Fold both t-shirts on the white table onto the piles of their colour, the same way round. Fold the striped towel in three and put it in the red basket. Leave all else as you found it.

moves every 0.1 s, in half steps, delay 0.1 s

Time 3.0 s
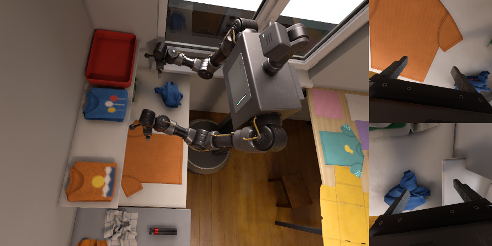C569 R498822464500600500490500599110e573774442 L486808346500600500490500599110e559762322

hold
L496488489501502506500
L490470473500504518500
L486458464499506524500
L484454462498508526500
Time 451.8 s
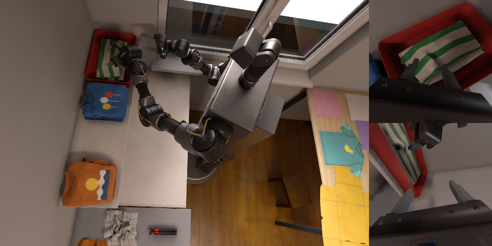C569 R477739453406519528481402501090e588775430 L436758430447580528562514577058e491741346

R536498496500502516500 L507518506512470482500
R525498497501502515500 L505512505511474486500
R513500499 L502506502506486491500
hold
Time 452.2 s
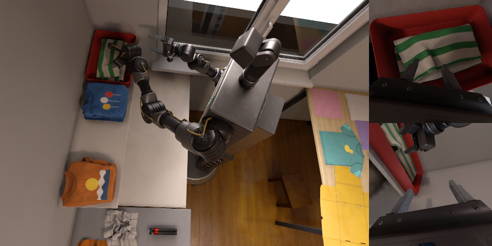C569 R484738452405508529492400501090e600777425 L437761432451584525546500589058e494740350

L500500498500500500500
hold
L500500500
L500502502
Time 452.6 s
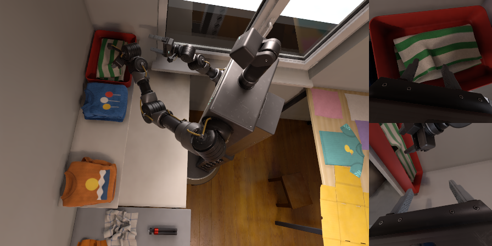C569 R484738452405508529492400500090e600777425 L437761431452584525546500589058e494740350

L498512502
L498522502
L496528501
L495530503
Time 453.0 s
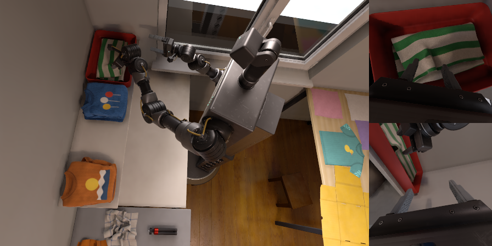C569 R484738452405508529492400500090e600777425 L437765432451584525546500589058e494741350

L495530503
L495526503
L498520502
L498514500
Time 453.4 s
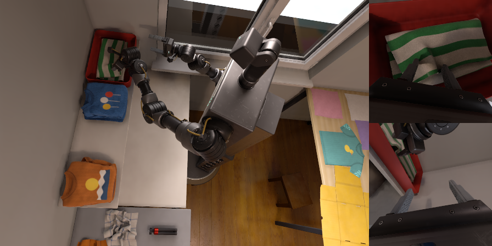C569 R484738452405508529492400500090e600777425 L435771433451584525546500589058e495741350

R500500498
hold
L500502500
hold
L498502498500500500510
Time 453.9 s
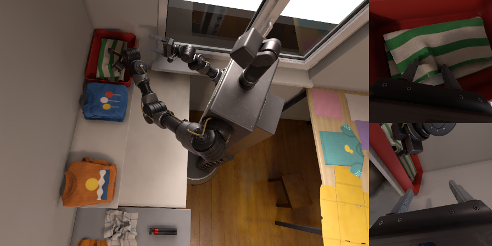C569 R484738452405507529492400500090e600777425 L435772433451584525546500589058e495742350

L497500493
L495500493
L497502495
hold
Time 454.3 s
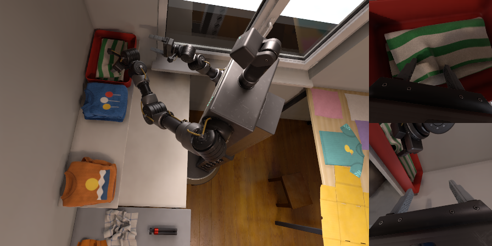C569 R484738452405508529492400500090e600777425 L435772432451584525546500589068e495742350

hold
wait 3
L497500495500500500510
L496500491
hold
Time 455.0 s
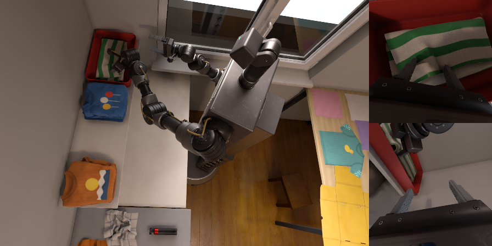C569 R484738452405508529492400500090e600777425 L435772431451584525546500589068e495742349

hold
L498500500
hold
hold
hold
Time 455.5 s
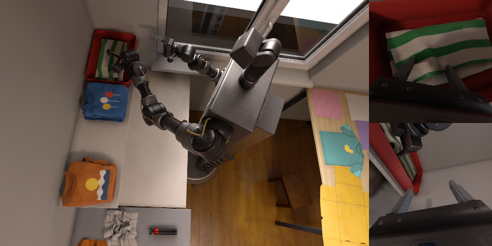C569 R484738452405508529492400500090e600777425 L434772430451584525546500589077e495743349

L497500495500500500511
L495502493
L497502493
hold
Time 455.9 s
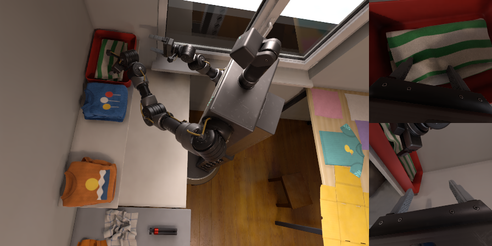C569 R484738452405508529492400500090e600777425 L434772429451584525546500589088e495743348

hold
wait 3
L497502495500500500509
L495502493
L495502493
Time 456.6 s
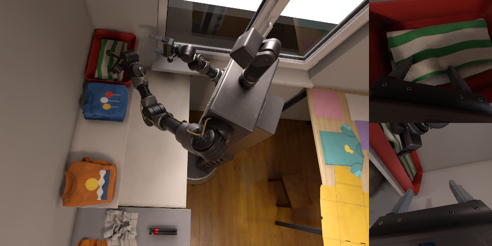C569 R484738452405508529492400500090e600777425 L434772429451584525546500589088e495743348

hold
hold
hold
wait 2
L497502495500500500509
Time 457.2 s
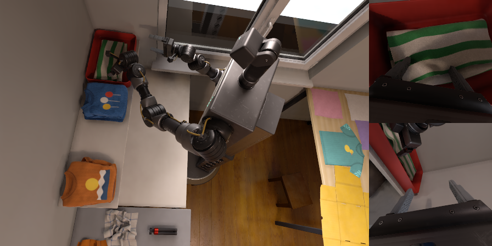C569 R484738452405507529492400500090e600777425 L433772428451584525546500589097e495744347

L495502493
hold
hold
hold
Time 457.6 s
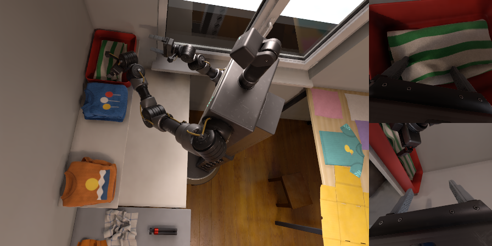C569 R484738452405507529492400500090e600777425 L433772427451584525546500589105e495744346

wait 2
L500496498
L500490498
L498484500
L500480500
L502474500
